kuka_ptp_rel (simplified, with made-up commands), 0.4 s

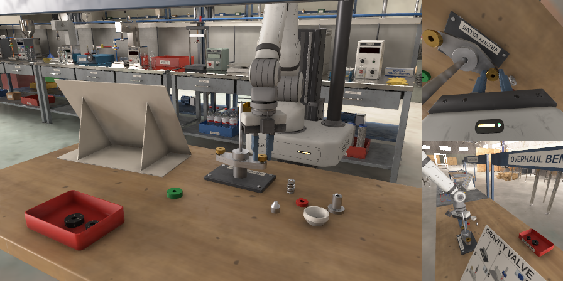R joints -11 17 126 0 36 151, 456 80 86, 0 0 -100, -65 76 0, 27. Torso joints 505. Base. Camera 1275 421 420, -81 -50 -31, -52 85 -1

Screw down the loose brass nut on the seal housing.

PTP_REL {A1 0.00, A2 0.00, A3 0.00, A4 0.00, A5 0.00, A6 0.05}
GRIP(41.7)
